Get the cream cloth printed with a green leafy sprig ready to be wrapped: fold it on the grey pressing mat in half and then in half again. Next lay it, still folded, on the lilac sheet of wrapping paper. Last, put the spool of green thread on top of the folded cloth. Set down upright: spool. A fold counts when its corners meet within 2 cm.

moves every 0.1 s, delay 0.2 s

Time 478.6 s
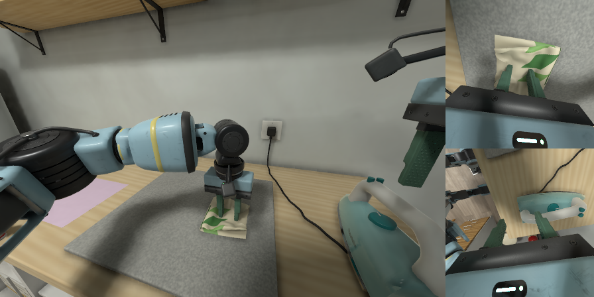C520 R561530285500600500528500596061e610508237 L504576328502600500404502527030e429527306

hold
L504504499500501500506
L504504499
L503504499500500500500
hold
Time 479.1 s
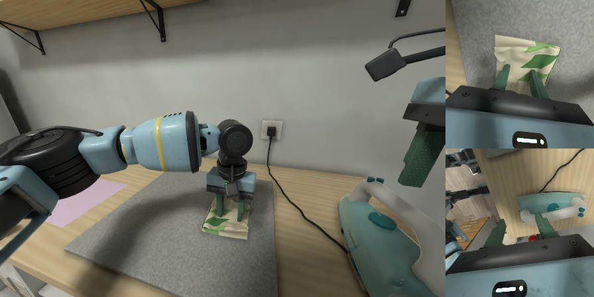C520 R561530285500600500528500596061e610508237 L505576327500600500404500527040e431527306

hold
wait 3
L499493500
L495482501500499500493
L483476504500496500500
L472478505500494500493
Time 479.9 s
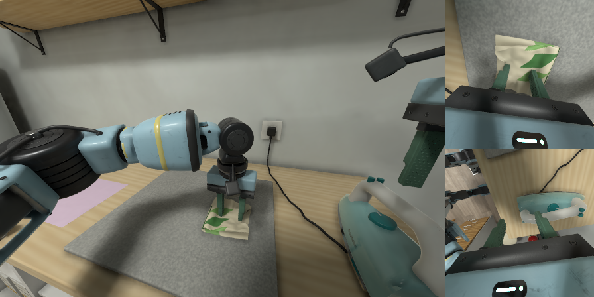C520 R561530285499600500528500596061e610508237 L504572327500600500404500527038e430525306

L472484505500494500500
L479488505500495500500
L489494502500497501500e492495497
L496498500e498496498
L500500500e500498499
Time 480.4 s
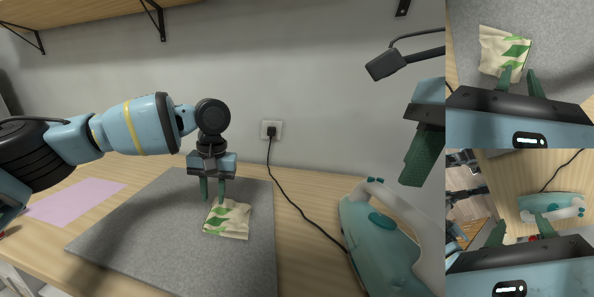C520 R561530285499600500528500596061e610508237 L492564329500600500402500518031e420522304

hold
L502500500500498500504
L506501499500486500500
L512501498500472499504
L515502497500466499500
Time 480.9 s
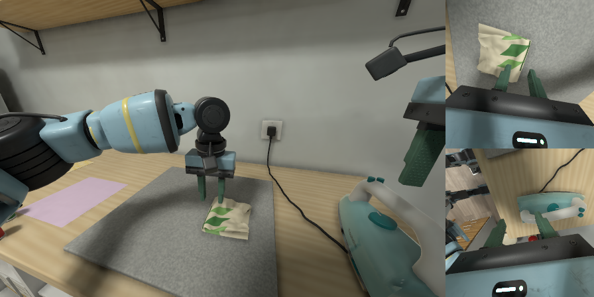C520 R560529285499600500528500596061e610508237 L493564329500600500400500509035e421522304

L514502497500465500504e513491498
L514502497501465500500
L515501497501466500504
L515503497500466499500
L515503497500465499505
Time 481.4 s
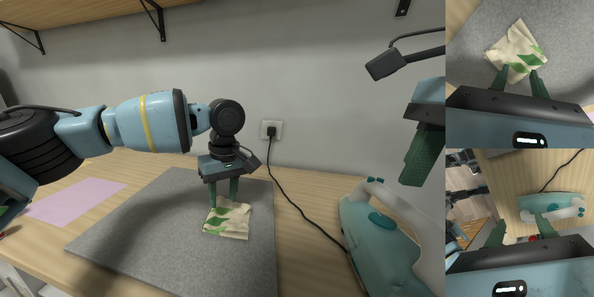C520 R561529285499600500528500596061e610508237 L501565328500600500415500447047e429518303

L517505496500465499500e516494498
L521507495501466500503
L521508495501469500500
L518508496500473499500
L510505498500484499500
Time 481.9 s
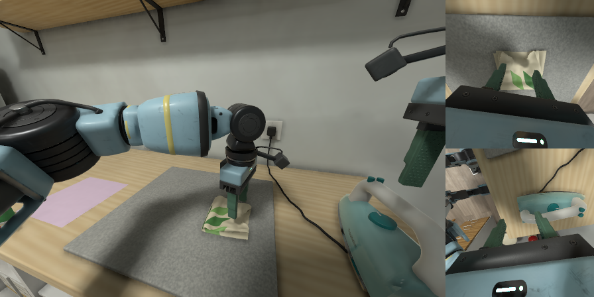C520 R561529285499600500528500596061e610508237 L511568325500600500464500407055e438516302

hold
hold
L500500501500500500500
hold
hold
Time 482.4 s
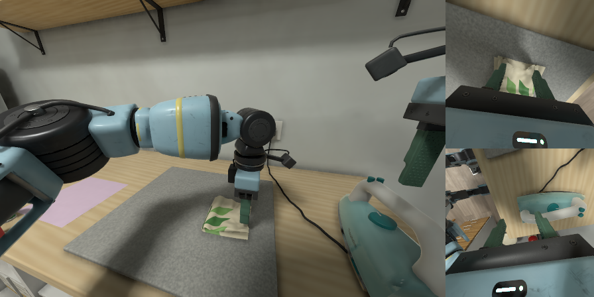C520 R561529285499600500528500596061e610508237 L514569325500600500478500403055e440517302

L501508498
L502515496500500500506
L501515497
L501511499
L500507500e500500500
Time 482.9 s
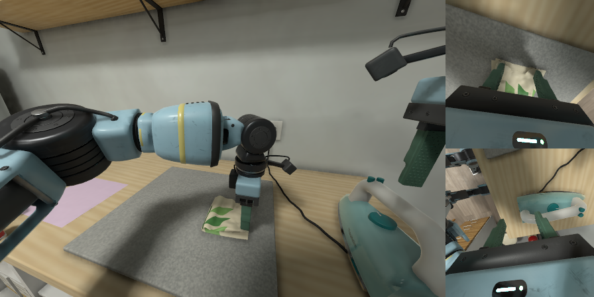C520 R561529285499600500528500596061e610508237 L514575324500600500478500402061e440519303

hold
L500501500
hold
hold
L500503500
L500505501
L500500500
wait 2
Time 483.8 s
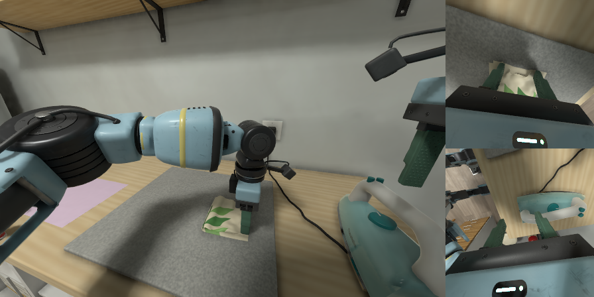C520 R561530285499600500528500596061e610508237 L515576324500600500478500403061e440519303

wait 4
L500502501
hold
L500503500
hold
L500504501
hold
hold
hold
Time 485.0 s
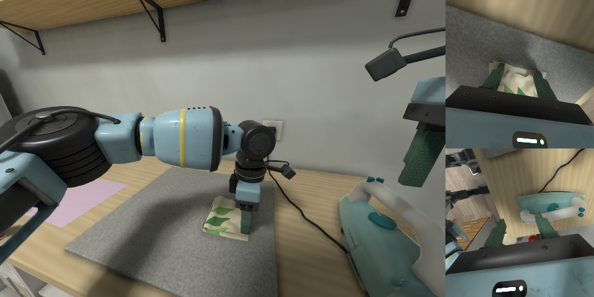C520 R561530285499600500528500596061e610508237 L515576324500600500478500403061e440519303

hold
L500504501500500500506
hold
L500503501500500500507
L499503501
L499504502500500500507
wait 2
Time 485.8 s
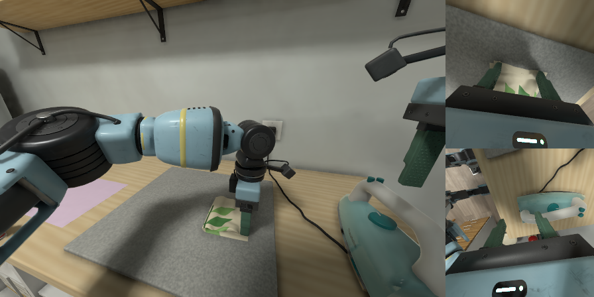C520 R561530285499600500528500596061e610508237 L515576325500600500478500402079e440519303

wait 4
L499504501500500501506
hold
L499504501500500500507
hold
L499504501
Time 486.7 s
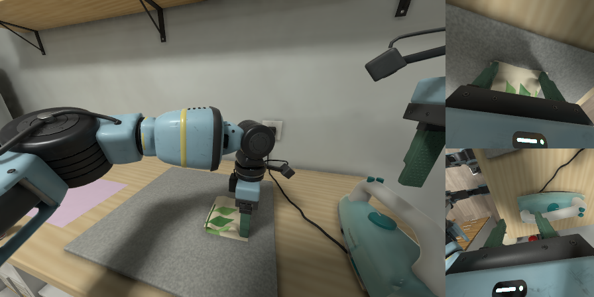C520 R561530285499600500528500596061e610508237 L514576325500600500478500402089e440519304

hold
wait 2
L497492501500501501500
L495482502500505501490
L489478503500518500490
L482481503500532500481
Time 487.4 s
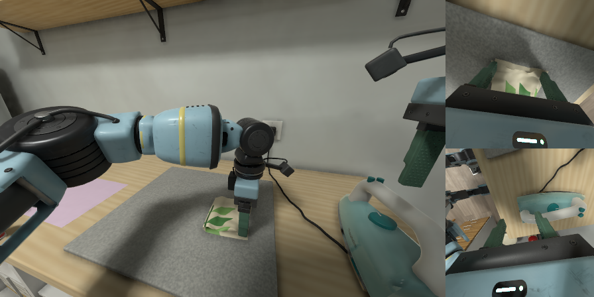C520 R561530285499600500528500596061e610508237 L513571325500600499471499404080e440518303

L477485505500539500500e480498500
L476488505500541500479
L478491505500540500500
L480496504500540501490
L481499504500540501500e483506501
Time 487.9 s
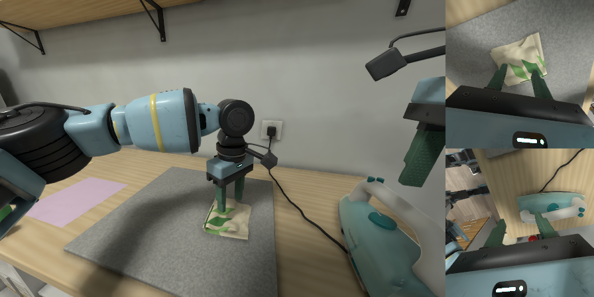C520 R561529285499600500528500596061e610508237 L502564328501600500419501441051e429518303

L481500504499540501491e483505500
L481500504499540501500e484506500
L482501503500536501500
L489501502500522500500
hold
